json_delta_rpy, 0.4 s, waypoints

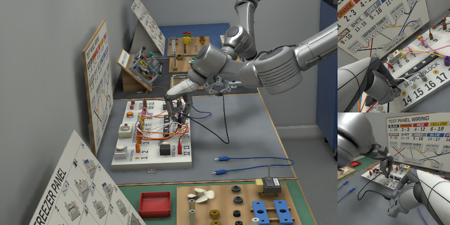R 551 -45 123, -12 56 -82, 98 20 -1, 0, tips 18 42 123, 20 62 124, 7 48 68, -11 47 61. L 691 68 80, 0 0 -100, -100 0 0, 0, tips 17 -39 134, 17 -60 135, 7 -48 68, -11 -47 60. Base. Camera 664 1783 734, 3 -94 -34, -100 -2 -5

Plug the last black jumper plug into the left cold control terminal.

{"right": {"position": {"x": 0.0, "y": -0.1, "z": 0.1}, "thumb": {"thumb_x": 3.0, "thumb_y": 25.8, "thumb_z": -14.1}, "index": {"index_x": 4.0, "index_y": -23.1, "index_z": -15.0}, "middle": {"middle_x": 0.0, "middle_y": -0.1, "middle_z": 0.3}, "ring": {"ring_x": 0.0, "ring_y": 0.0, "ring_z": -0.1}}, "left": {"position": {"x": 0.2, "y": -0.4, "z": -1.0}, "rotation": {"roll": 0.1, "pitch": -0.2, "yaw": 0.0}, "thumb": {"thumb_x": 4.0, "thumb_y": -35.0, "thumb_z": -17.0}, "index": {"index_x": 7.3, "index_y": 34.9, "index_z": -19.9}, "middle": {"middle_x": -0.1, "middle_y": 0.4, "middle_z": -0.1}}}
